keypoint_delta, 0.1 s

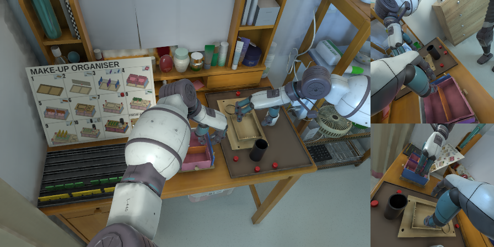R 279 748 598, -13 99 7, -98 -14 14, 75, tips 21 11 154, 30 106 155, 6 106 155. L 111 756 508, -2 100 1, -98 -2 -18, 16, tips 21 -38 153, 29 -75 155, 5 -75 154. Base. Camera 1605, 3 79 61, 100 -4 0

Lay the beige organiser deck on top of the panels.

R489513542536497502492507476t500488500i500511500m500511500 L456490479505502502512498513t500501500i500496500m500497500 B500500500
